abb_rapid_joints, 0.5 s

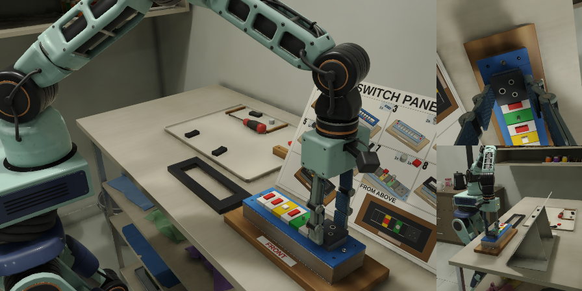R joints 35 52 -31 73 28 62 21, 394 -485 99, 1 0 -100, -100 1 -1, 49. Torso joints 379. Base. Camera -73 -866 545, 49 76 -44, 82 -56 -6
MoveAbsJ [35.3,51.6,-31.4,73.5,27.9,62.4,20.8], vmax, fine, tool0;
g_MoveTo 48.6;
Set_torso [379.2];
Set_base [0.0,0.0,0.0];

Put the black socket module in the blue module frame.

MoveAbsJ [35.5,52.5,-30.9,73.9,28.4,61.1,20.6], vmax, fine, tool0;
g_MoveTo 40.8;
Set_base [0.1,0.1,0.0];
